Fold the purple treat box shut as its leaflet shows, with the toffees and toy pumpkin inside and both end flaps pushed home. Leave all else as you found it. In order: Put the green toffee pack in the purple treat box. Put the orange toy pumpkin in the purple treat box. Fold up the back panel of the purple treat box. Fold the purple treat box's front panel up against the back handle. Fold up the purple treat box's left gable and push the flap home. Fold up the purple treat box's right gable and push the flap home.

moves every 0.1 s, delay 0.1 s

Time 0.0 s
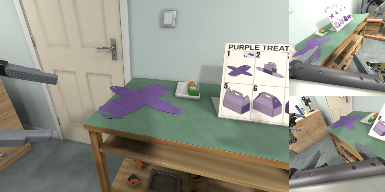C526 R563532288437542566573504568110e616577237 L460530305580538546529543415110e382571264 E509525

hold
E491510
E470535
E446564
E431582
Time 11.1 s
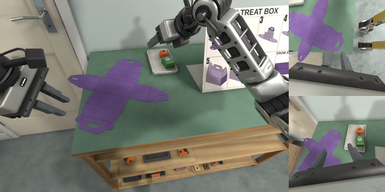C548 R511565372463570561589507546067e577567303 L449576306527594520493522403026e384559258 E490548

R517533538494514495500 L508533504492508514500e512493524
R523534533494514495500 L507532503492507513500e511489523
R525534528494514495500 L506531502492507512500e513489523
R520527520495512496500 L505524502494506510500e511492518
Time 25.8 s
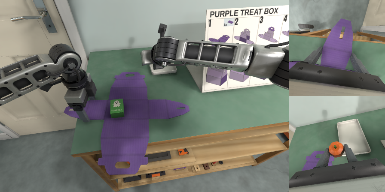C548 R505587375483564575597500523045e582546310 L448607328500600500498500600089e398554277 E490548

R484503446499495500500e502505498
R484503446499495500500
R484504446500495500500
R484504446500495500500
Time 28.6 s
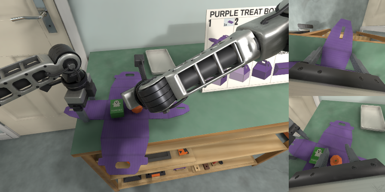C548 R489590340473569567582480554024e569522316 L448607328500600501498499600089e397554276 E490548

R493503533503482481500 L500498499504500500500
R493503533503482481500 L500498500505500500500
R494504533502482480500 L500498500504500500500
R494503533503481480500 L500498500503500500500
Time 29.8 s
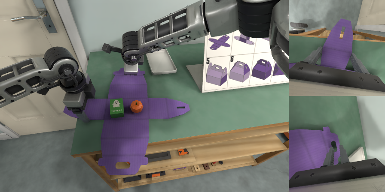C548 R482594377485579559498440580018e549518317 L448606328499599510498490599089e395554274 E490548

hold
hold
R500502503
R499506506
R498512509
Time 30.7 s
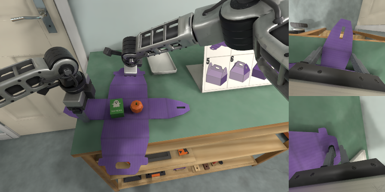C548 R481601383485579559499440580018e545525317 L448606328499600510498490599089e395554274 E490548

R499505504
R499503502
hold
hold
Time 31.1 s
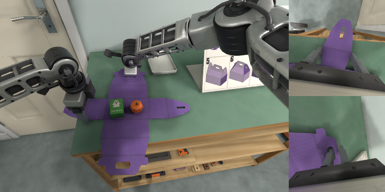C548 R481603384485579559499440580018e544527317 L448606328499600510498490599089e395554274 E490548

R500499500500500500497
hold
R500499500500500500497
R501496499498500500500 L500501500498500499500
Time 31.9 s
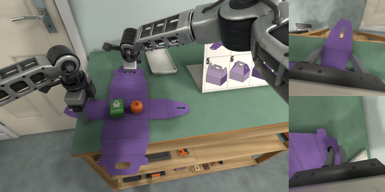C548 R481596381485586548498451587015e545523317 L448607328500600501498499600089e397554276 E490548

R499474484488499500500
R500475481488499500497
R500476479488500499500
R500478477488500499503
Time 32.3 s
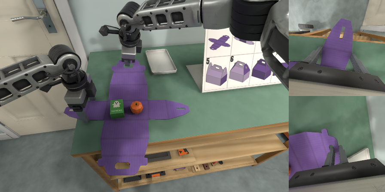C548 R481584374485594532498467594013e548518317 L448607328500600500498500600089e397554277 E490548

R500479477489500500503
R500481476490500500500 L501501501500500500500
R500483474492500499500
R500486472494500499500
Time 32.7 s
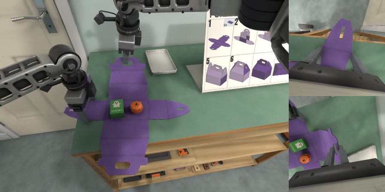C548 R481576363486597518498481598016e550513316 L448607328500600500498500600089e398554277 E490548

R501488471495500500500
R501489471495500500500e509487496
R500490473496500500500 L500500500
R500493479497500500500
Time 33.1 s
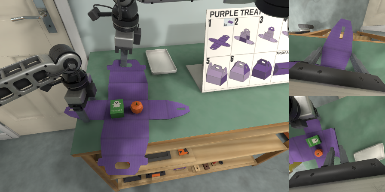C548 R481570350486598512498487599016e554507314 L448607328500600500498500600089e398554277 E490548

R500495486498500500500
R500498493
hold
hold
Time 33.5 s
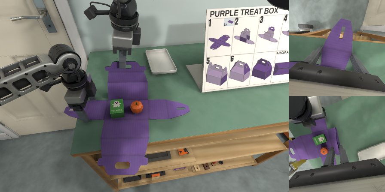C548 R481569346486598511498489599016e555506314 L448607328500600500498500600089e398554277 E490548

R500500500499500500484
hold
hold
hold
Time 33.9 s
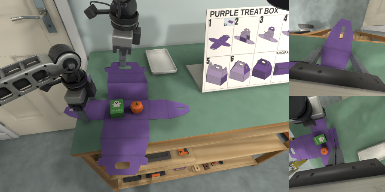C548 R481569347486598510498489599001e555506314 L448607328500600500498500600089e398554277 E490548

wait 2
R501502496503500500500
R501503492506500500500
R501504486510500500500
R501505479514499500500
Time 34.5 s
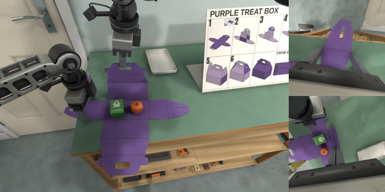C548 R481569345486597517498482598001e557503313 L448607328500600500498500600089e398554277 E490548

R501505472517499500500
R501506467516500500500
R501508463513500500500
R501511460509500500500e485486493
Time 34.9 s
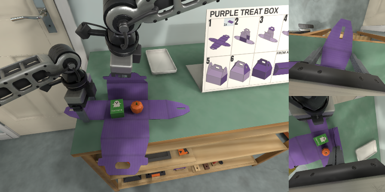C548 R482571332485590541499458591001e556495309 L448607328500600500498500600089e398554277 E490548

R501517459e483493497
R501522462497499499500e485503502
R501521472493499499500e491508504
R501516482493500499500
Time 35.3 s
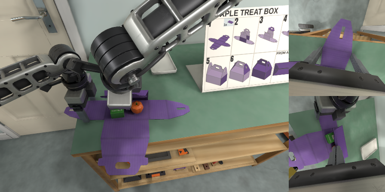C548 R482578316485588545498455589001e550494309 L448607328500600500498500600089e398554277 E490548

R501509491
R501504497498500499529
hold
hold
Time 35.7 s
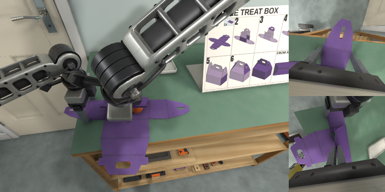C548 R482581312485590540498459591030e550496309 L448607328500600500498500600089e397554277 E490548

hold
hold
hold
R500492498499500500500
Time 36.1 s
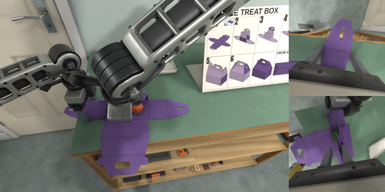C548 R482581312486591540498459591030e550496309 L448607328500600500498500600089e398554277 E490548

R500485494498500500540
R502484483497500499540
R504491473496501498540
R507511466496502496532
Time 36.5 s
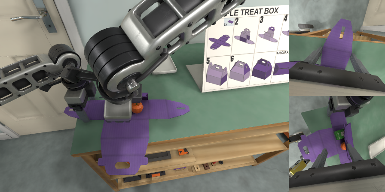C548 R483576305487592536498463593072e551492307 L448607328500600500498500600089e397554277 E490548

R508531463496502495500
R509540461497502495500e463514503
R509541462497502495500e459517501
R508541467499501495500
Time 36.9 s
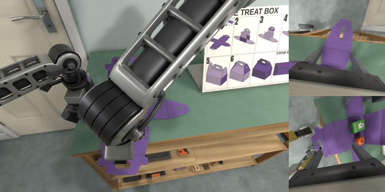C548 R487591289495595532498468595095e536498308 L448607328500600500498500600089e398554277 E490548

R507541476502501496500
R504537494507501498500
R501530510511500500500e480533502
R500515516508500500500e501528509
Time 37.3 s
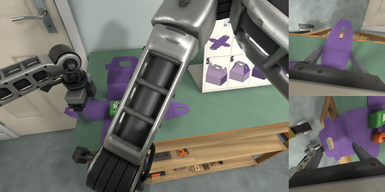C548 R489607285499591541498459591095e521511308 L448607328500600500498500600089e398554277 E490548

R500498515e515513510
R500483512e519495507
R500474509
R499469510499500500500
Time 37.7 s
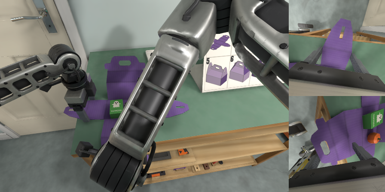C548 R489602290499590543498457590095e528511311 L448607328500600500497500600089e398554277 E490548

R499468512 L501501499
R500468515498500500500
R500467517498500500500
R499468519498500500500
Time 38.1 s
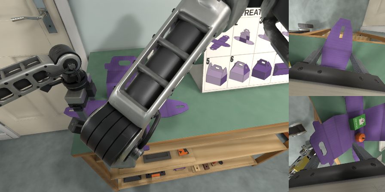C548 R489588296499591540498460591095e539502311 L448607328500600500497500600089e398554277 E490548

R499470518498500500500
R499477515498500500500
R500485510498500500500
R500493506
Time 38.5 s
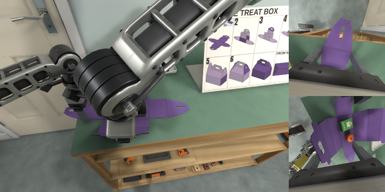C548 R488578302499593537498463593095e548498310 L448607328500600500498500600089e398554277 E490548

hold
R500500500
R500500500500500500460
R500500500500500500460
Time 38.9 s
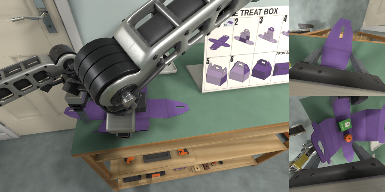C548 R488578303499593537498463593084e549497310 L448607328500600500498500600089e398554277 E490548

R500500500500500500460
R500500500500500500460
R500500500500500500460
R500500500500500500483
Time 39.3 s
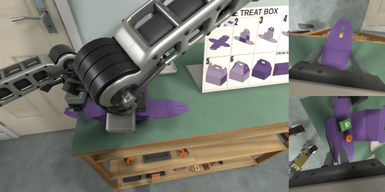C548 R488578303499593537497463593001e549497310 L448607328500600500498500600089e398554277 E490548

hold
hold
R500500507498500502500
R499500514497499504500
R499505519500499505500
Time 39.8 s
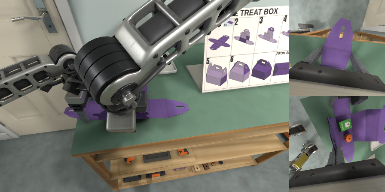C548 R488577305498594535497465594002e552498311 L448607328500600500497500600089e398554277 E490548

R500511520505499505500
R500510520510498506500e504502500
R500503519513498506500
R500497519512498505500
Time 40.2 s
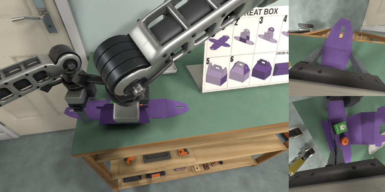C548 R488579312491590543498456590002e554499311 L448607328500600500497500600089e398554277 E490548

R500494521510498505518
R500491524509498504500
R499489526507498503540
R499487530507498502540
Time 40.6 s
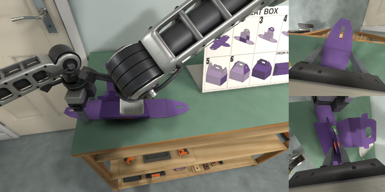C548 R488576321485582555498444583035e558498310 L448607328500600500497500600089e398554277 E490548

R499486533507499502540
R499487535507499502539e510497497
R499491535505498502522
R499499532502498503500
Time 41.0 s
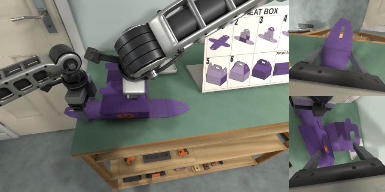C548 R488570336481576563498436577109e563498310 L448607328500600500497500600089e398554277 E490548

R500508528498498503500
R500511519489497505500
R500511510480497506500
R500509506477496507500
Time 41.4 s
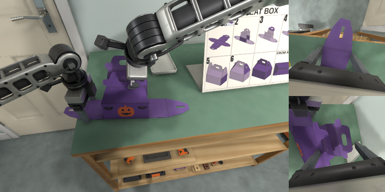C548 R488573346474581553499445583110e569503311 L448607328500600500497500600089e398554277 E490548

R499508505477496507500
R499506505479497507500
R499505503482497506500
R500503496488498504500
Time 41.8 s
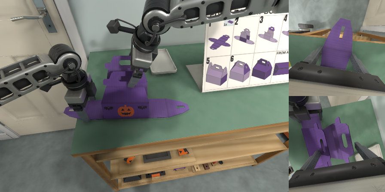C548 R487576348464590523499475597110e574511312 L448607328500600500497500600089e398554277 E490548

R501501489493499501485
R500499480494500501500e504497498
R500498473493500502460e506496497
R501498469492500502460
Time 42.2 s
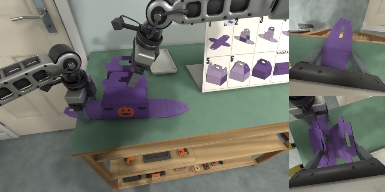C548 R487577342461591511498488599080e576511312 L448607328500600500498500600089e398554277 E490548

R501498470491500502490
R500499477493499502490
R500499485495499501490
R500500492497500500490
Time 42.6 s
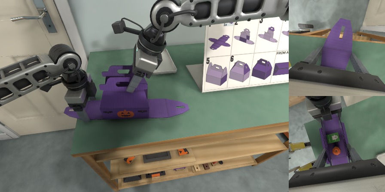C548 R488576330458591501498498600045e579512311 L448607328500600500498500600089e398554277 E490548

R500502497499500500490
R500502500500500500490
R500501501500500500460
R500500501500500500465
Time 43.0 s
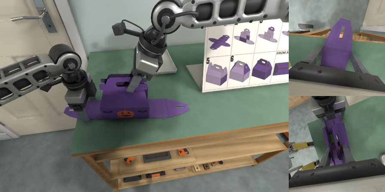C548 R488576329458591499498500600022e579512311 L448607328500600500498500600089e398554277 E490548

hold
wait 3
R500501500
R500504500
R500508500
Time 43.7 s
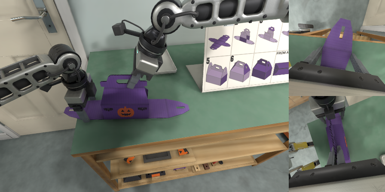C548 R488576329458591499497500600004e579513311 L448607328500600500498500600089e398554277 E490548

R500511499
R500511499
R500509500
hold
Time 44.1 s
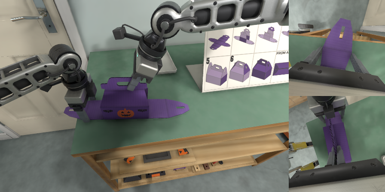C548 R488579329458591499497500600004e579514311 L448607328500600500498500600089e398554277 E490548

hold
hold
R500505499 L500496500500500500506
L501491500
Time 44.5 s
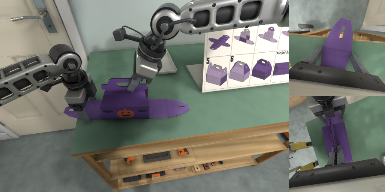C548 R488579329458591499497500600004e579514311 L448607328500600500498500600089e398554277 E490548

L504482500
L509476500
L515476500
L518480501
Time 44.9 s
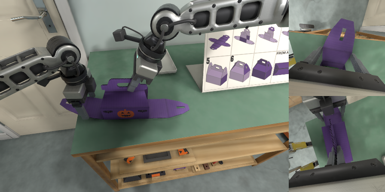C548 R488580329458591499497500600004e579514311 L450599328499600500497500600090e399550280 E490548

L516487500
L512493500
L507498500
L504500500500500499514
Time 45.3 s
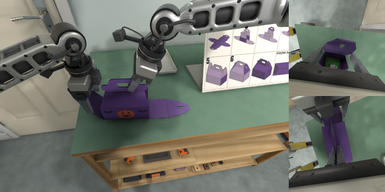C548 R488580329458591499497500600004e579514312 L456594328499600500497500600090e402549282 E490548

L502502500500500499513
hold
hold
L499500500500500499500
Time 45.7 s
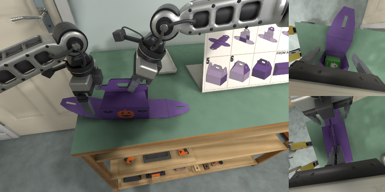C548 R488580329458591499497500600004e579514312 L456594328500600500497500600103e402549282 E490548

L495502500500500495500
L488505500500500489500
L479509500501500481500
L473511500501501475500
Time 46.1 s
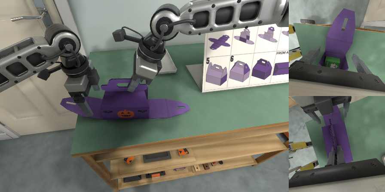C548 R488580329458591499497500600004e578514311 L453595328512599500497500600103e395552275 E490548

L469512500501501472500
L468511500501500471500
L468511499500500471500
L470510499500500472460
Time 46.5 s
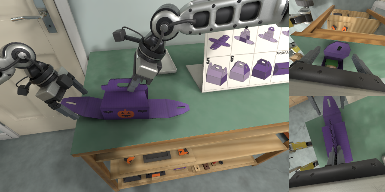C548 R488580329458591499497500600004e579514312 L440600328552586501498500600103e385558259 E490548

L476507500501500478460
L483504500501500486460
L492502500500500493460
L498501500500500498467
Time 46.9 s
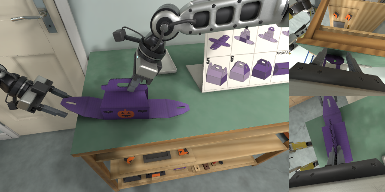C548 R488580329458591499497500600004e579514311 L430603328574567502498500600034e384562255 E490548

hold
hold
hold
hold
R501503500 L505495501500500499500
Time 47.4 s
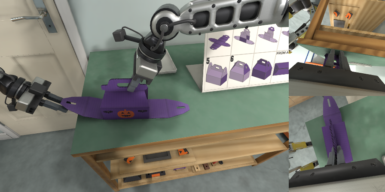C548 R488580329458591499498500600004e579514312 L430603328574567502498500600016e384562255 E490548

R501502501500499501500 L510487501500499498500
L517477501500499497500
L522470500500499496500
L526468501500500495500
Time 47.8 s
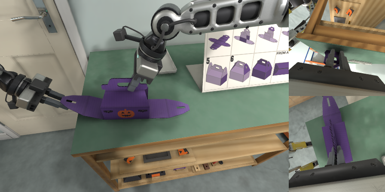C548 R488580329458591499497500600004e579514311 L436596328576564503497500600016e383560255 E490548

L529470501500500495500
L533474501500500494500
L537480501500500494500
L540486502500500494500
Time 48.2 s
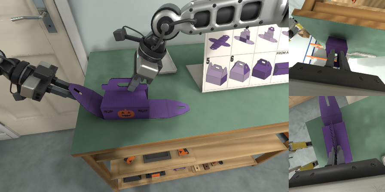C548 R488580329458591499497500600004e579514311 L449583328581558503496500600016e385560258 E490548

L539492502500500494500
L530497501500500495500
L519501501500500497500
L514503501500500497500
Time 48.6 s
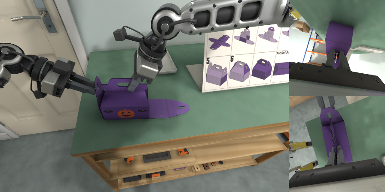C548 R488580329458591499497500600004e579514311 L463580329585552503497500600016e389563262 E490548

L512503501
L512501500
L513500500
L513500500
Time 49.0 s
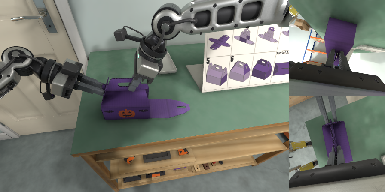C548 R489580330458591499497500600004e580514311 L468581329586551503496500600016e390564263 E490548

L511499500
hold
L510499499
hold
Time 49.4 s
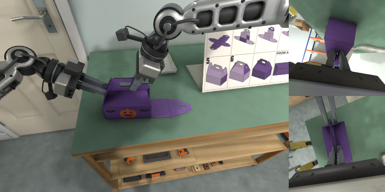C548 R489580330458591499497500600004e580514311 L469581329586551503496500600016e391564263 E490548

hold
R494502499 L505497499500501499500
R494501499 L499495499500501500500
R495501499 L489491499500500503500
R498500499499500500526 L481487499500500505524
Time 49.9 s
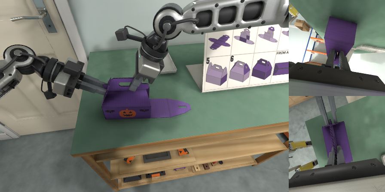C548 R488579330458591499497500600004e579514311 L468580329585552502497500600016e389562263 E490548

R499500500 L482481499500500510500
R501500500 L492476500500500514500
R507497500500500501500 L506474500499500516500
R514492500500500502500 L518476500499500517500
